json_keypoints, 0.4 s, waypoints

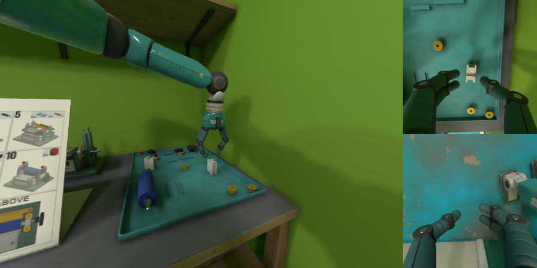R -83 -336 347, 0 0 -100, 34 94 0, 33, tips 0 -26 146, 12 24 147, -12 24 147. L 526 380 889, 4 11 -99, 90 -44 -1, 37, tips 0 27 146, 12 -26 147, -12 -27 147. Base. Head 46 11. Camera 170 67 1046, 68 70 -19, 72 -70 0
{"right": {"points": [-83.1, -336.4, 466.6, -92.0, -361.2, 346.6, -74.0, -311.7, 346.6], "thumb": [0.0, -25.5, 145.6], "index": [11.5, 24.3, 146.6], "middle": [-11.5, 24.3, 146.6]}, "left": {"points": [520.2, 366.5, 1008.4, 551.1, 367.1, 889.0, 500.0, 391.9, 889.4], "thumb": [0.0, 27.3, 145.6], "index": [11.5, -26.3, 146.8], "middle": [-11.5, -26.8, 147.0]}, "base": [0.0, 0.0, 0.000], "head": [0.801, 0.192]}

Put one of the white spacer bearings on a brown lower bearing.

{"right": {"points": [-83.1, -336.4, 466.7, -92.0, -361.4, 346.7, -73.8, -311.4, 346.7], "thumb": [0.0, -25.8, 145.7], "index": [11.5, 24.5, 147.1], "middle": [-11.5, 24.5, 147.1]}, "left": {"points": [526.9, 380.2, 1008.1, 552.9, 368.1, 888.2, 501.6, 393.0, 888.1], "thumb": [0.0, 28.3, 145.5], "index": [11.5, -26.4, 146.8], "middle": [-11.5, -26.2, 147.0]}, "base": [-0.1, 0.0, 0.000], "head": [0.801, 0.191]}
